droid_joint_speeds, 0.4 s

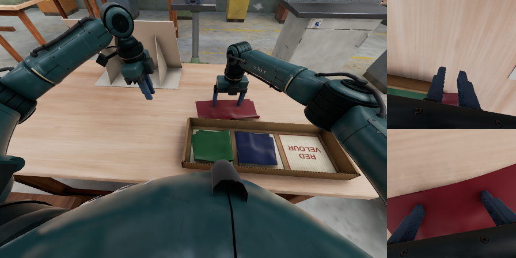R joints 80 3 -85 44 -100 86 29, 597 -46 14, 0 0 -100, 19 -98 0, 95. L joints 71 48 -58 100 85 -103 -38, 474 230 124, 2 -13 -99, 100 8 1, 21. Torso joints 361. Base. Head 10 52. Camera 102 13 441, 61 11 -79, 17 -98 0

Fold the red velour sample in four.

[0.07, 0.04, 0.02, 0.10, 0.03, 0.08, 0.05, 0.13, 0.00, 0.00, 0.00, 0.01, 0.00, 0.00, 0.00, 0.81, 0.000, 0.000, 0.000, 0.000, 0.00, 0.00]
